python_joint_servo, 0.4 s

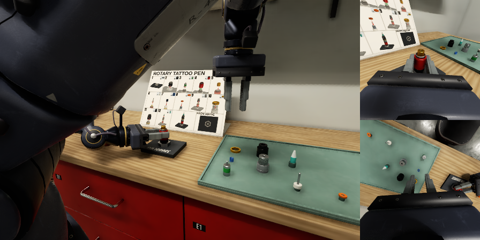R joints 48 32 59 84 -47 84 -9, 481 -345 188, 0 0 -100, -42 91 0, 26. L joints -1 69 17 109 153 61 -29, 542 -99 61, 73 -68 -9, -68 -73 0, 29. Torso joints 529. Base. Camera 16 -403 288, 87 40 -29, 41 -91 -3
right.servo_j([0.837, 0.553, 1.028, 1.474, -0.824, 1.464, -0.165])
right.gripper.move(0.026)
left.servo_j([-0.016, 1.209, 0.301, 1.907, 2.665, 1.069, -0.513])
left.gripper.move(0.029)
torso.move(0.529)
base.move(0.000, 0.000, 0.000)

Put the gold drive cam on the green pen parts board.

right.servo_j([0.592, 0.622, 0.981, 1.457, -0.837, 1.490, 0.165])
left.servo_j([-0.016, 1.212, 0.300, 1.905, 2.663, 1.071, -0.513])
left.gripper.move(0.000)
torso.move(0.530)
